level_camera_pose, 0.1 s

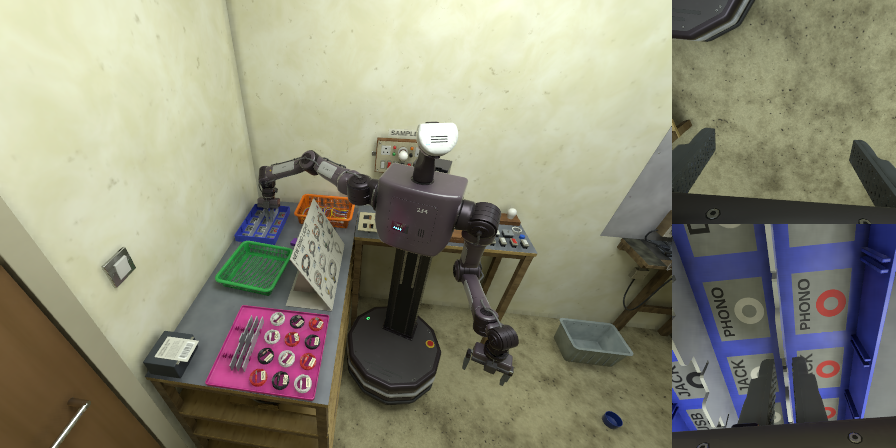R -358 970 1363, -3 97 -25, 99 0 -15, 13. L 510 1037 549, 0 100 0, 89 0 -46, 110. Base. Camera 1818, 0 59 81, 100 0 0
R411743591497597475599500485013 L628759387500600500589500454110 B500500500

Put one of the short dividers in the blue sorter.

R411735588496597474599500486013
